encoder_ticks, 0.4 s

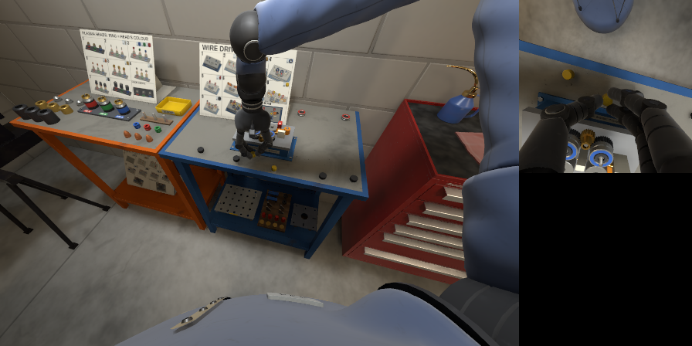R joints 117 23 -113 120 -67 16 102, 627 -23 55, 0 0 -100, 13 99 0, 5, tips 0 -16 176, 15 12 178, -15 13 178. Torso joints 606. Base. Camera 133 -9 536, 63 -4 -77, -7 -100 0
3380,2308,761,3409,1281,2225,3211,5,0,-16,176,15,12,178,-15,13,178,606,0,0,2048

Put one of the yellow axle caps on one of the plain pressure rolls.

3393,2310,773,3408,1269,2246,3209,0,0,-6,172,15,4,175,-15,5,175,606,0,0,2048
